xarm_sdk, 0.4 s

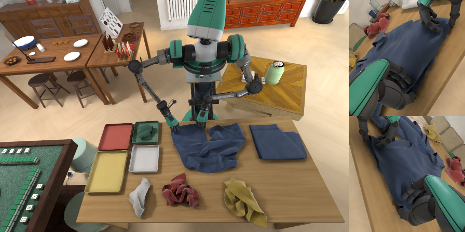R 397 -249 16, 1 0 -100, 76 65 1, 19, tips 15 29 125, 21 64 126, 4 64 125, -13 62 122, -28 63 109. L 377 -59 16, 1 0 -100, -90 43 -1, 19, tips 16 -29 125, 21 -64 126, 4 -63 125, -12 -62 122, -28 -65 109. Base. Camera 1128 -149 1108, -61 -8 -79, -1 100 -9
right.set_servo_cartesian([396.9, -249.2, 16.4, 179.6, 0.0, 130.3])
right.set_gripper_position(172)
right.move_thumb(15.3, 29.5, 124.6)
right.move_index(21.3, 64.0, 125.7)
right.move_middle(4.0, 63.8, 125.3)
right.move_ring(-12.6, 62.3, 121.8)
right.move_little(-27.8, 62.8, 108.9)
left.set_servo_cartesian([377.4, -58.6, 16.4, -179.6, 0.0, -115.2])
left.set_gripper_position(170)
left.move_thumb(15.7, -29.1, 124.5)
left.move_index(21.0, -63.9, 125.8)
left.move_middle(3.9, -62.7, 125.2)
left.move_ring(-12.1, -62.2, 122.2)
left.move_little(-27.7, -64.5, 109.3)
base.move(0.0, 0.0, 0.0)

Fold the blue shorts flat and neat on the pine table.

right.set_servo_cartesian([399.5, -247.5, 14.1, 179.9, 0.0, 130.3])
right.set_gripper_position(37)
right.move_thumb(15.3, 37.2, 124.6)
right.move_index(21.4, 54.0, 125.9)
right.move_middle(4.1, 55.9, 125.4)
right.move_ring(-12.6, 53.2, 121.8)
right.move_little(-27.9, 55.0, 108.9)
left.set_servo_cartesian([380.7, -59.5, 15.3, -179.8, 0.0, -115.2])
left.set_gripper_position(32)
left.move_thumb(15.0, -37.0, 124.6)
left.move_index(21.0, -53.3, 125.6)
left.move_middle(3.9, -54.7, 125.3)
left.move_ring(-12.1, -53.8, 121.7)
left.move_little(-27.8, -56.4, 109.3)
